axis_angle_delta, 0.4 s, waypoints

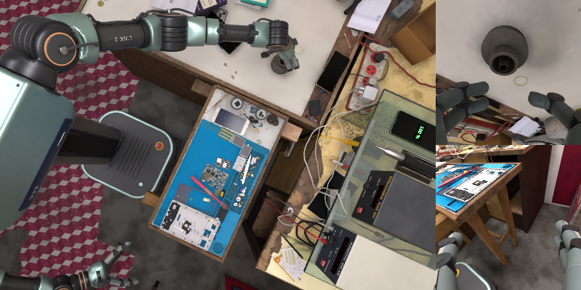R 345 -307 774, 68 54 -50, 56 -82 -14, 126, tips 0 -75 146, 12 74 147, -12 74 147. L 557 650 835, 33 27 -91, -63 77 0, 49, tips 0 34 130, 12 -32 131, -12 -32 131. Camera 484 167 1912, -3 6 -100, 91 42 0

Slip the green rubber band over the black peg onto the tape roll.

right position: 0.0 0.0 -10.6; rotation: 0.33 -0.90 -0.27 0.1
left position: 0.0 0.0 0.0; gripper: 4.9; thumb: 0.0 0.0 0.0; index: 0.0 0.1 0.0; middle: 0.0 0.0 0.0
